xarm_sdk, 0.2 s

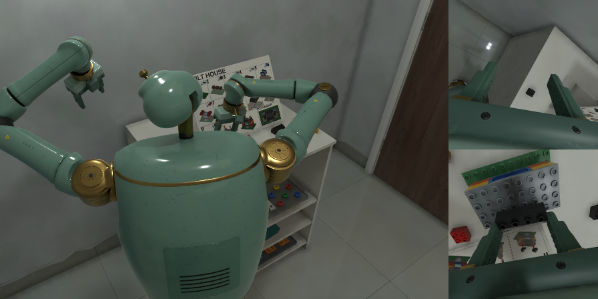R 499 -177 116, 7 17 -98, -31 94 14, 63. L 508 268 318, 43 0 -90, 61 -74 29, 73. Base. Camera -614 73 926, 77 -17 -61, -21 -98 2
right.set_servo_cartesian([498.7, -177.1, 115.7, 171.7, 6.9, -162.6])
right.set_gripper_position(484)
left.set_servo_cartesian([507.6, 268.0, 318.2, 162.0, -18.7, 45.4])
left.set_gripper_position(563)
base.move(0.0, 0.0, 0.0)

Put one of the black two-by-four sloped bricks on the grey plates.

right.set_servo_cartesian([499.1, -177.8, 114.6, 171.9, 7.0, -162.7])
right.set_gripper_position(407)
left.set_servo_cartesian([507.5, 268.0, 318.3, 162.0, -18.7, 45.4])
base.move(0.0, -0.1, 0.0)
